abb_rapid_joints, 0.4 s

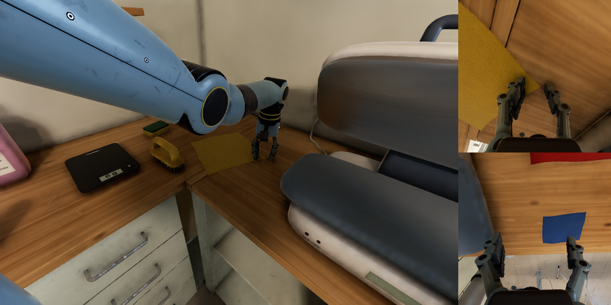R joints 27 26 88 25 -115 -1, 484 -407 109, 0 0 -100, 0 -100 0, 104. L joints 50 9 34 5 -84 16, 608 345 9, 0 2 -100, 41 -91 -2, 38. Torso joints 553. Camera 134 60 391, 60 57 -56, 69 -72 0
T_ROB_R: MoveAbsJ [26.7,25.5,88.4,25.2,-114.7,-0.8], vmax, fine, tool0;
T_ROB_R: g_MoveTo 104.0;
T_ROB_L: MoveAbsJ [50.2,9.2,34.2,4.6,-84.1,16.5], vmax, fine, tool0;
T_ROB_L: g_MoveTo 38.0;
Set_torso [552.9];

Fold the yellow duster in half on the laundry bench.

T_ROB_R: MoveAbsJ [26.8,25.4,88.3,25.0,-114.8,-0.9], vmax, fine, tool0;
T_ROB_L: MoveAbsJ [50.8,9.1,32.2,4.8,-83.1,16.3], vmax, fine, tool0;
